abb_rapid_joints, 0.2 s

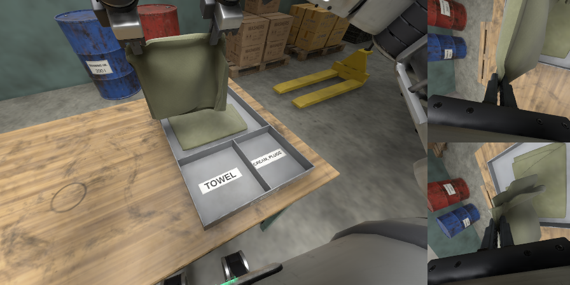R joints 102 38 -80 91 -108 83 139, 589 -168 329, 61 4 -80, -79 -5 -61, 7. L joints 117 13 -100 81 -98 79 -18, 575 27 331, 60 5 -80, -80 -4 -60, 6. Torso joints 397. Base. Head -17 49. Camera 115 -23 467, 63 -20 -75, -30 -95 0
T_ROB_R: MoveAbsJ [102.4,38.1,-80.1,90.7,-108.1,82.7,139.0], vmax, fine, tool0;
T_ROB_R: g_MoveTo 6.5;
T_ROB_L: MoveAbsJ [117.4,13.3,-100.2,80.6,-98.4,78.8,-18.3], vmax, fine, tool0;
T_ROB_L: g_MoveTo 6.3;
Set_torso [396.8];
Set_base [0.0,0.0,0.0];
Set_head [-17.3,48.7];

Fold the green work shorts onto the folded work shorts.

T_ROB_R: MoveAbsJ [102.5,38.1,-80.1,90.8,-108.1,82.8,139.0], vmax, fine, tool0;
T_ROB_R: g_MoveTo 6.8;
T_ROB_L: MoveAbsJ [117.5,13.3,-100.2,80.6,-98.5,78.8,-18.2], vmax, fine, tool0;
T_ROB_L: g_MoveTo 6.9;
